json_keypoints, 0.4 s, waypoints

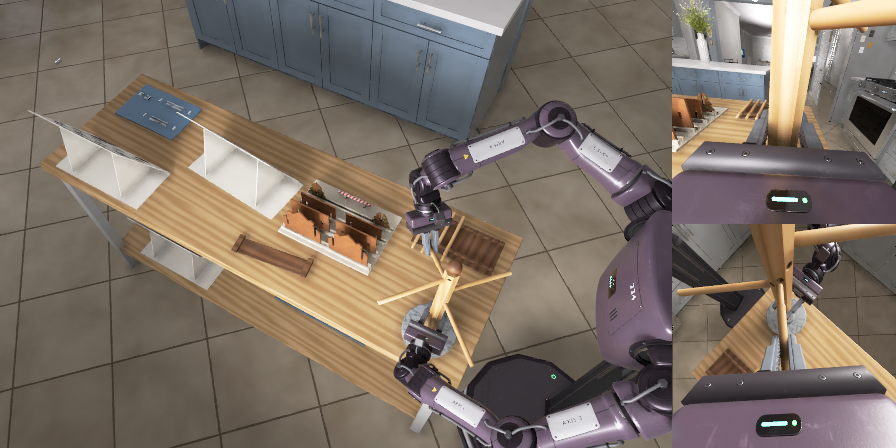R 550 -94 1200, -25 39 -88, 84 54 0, 11. L 491 -15 1015, -22 -98 1, -98 22 -1, 38. Base. Camera 599 615 2375, 16 -52 -84, -96 -26 -2
{"right": {"points": [580.9, -141.3, 1306.5, 537.3, -102.5, 1200.5, 563.4, -85.7, 1200.5]}, "left": {"points": [517.3, 102.4, 1014.6, 463.2, -8.6, 1015.1, 519.6, -21.0, 1015.5]}, "base": [0.0, 0.0, 0.000]}

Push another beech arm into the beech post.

{"right": {"points": [580.5, -137.3, 1307.1, 541.7, -95.4, 1201.1, 558.5, -84.6, 1201.1]}, "left": {"points": [516.2, 102.7, 1014.4, 466.9, -9.3, 1014.4, 513.7, -19.7, 1014.3]}, "base": [0.0, -0.1, 0.000]}
